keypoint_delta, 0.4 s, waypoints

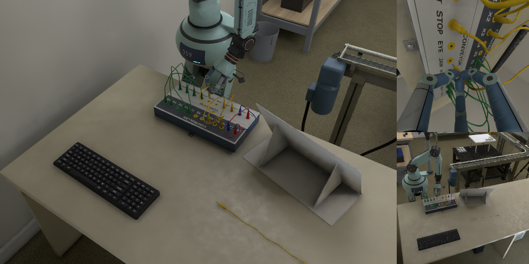R 45 1029 1262, -55 77 -34, -64 -64 -42, 8, tips 0 -18 147, 9 -3 142, -8 -3 142. Base. Camera 1147, 0 71 70, 100 0 0

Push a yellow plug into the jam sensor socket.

R492504499518510502509507498t500501500i483498490m517498489
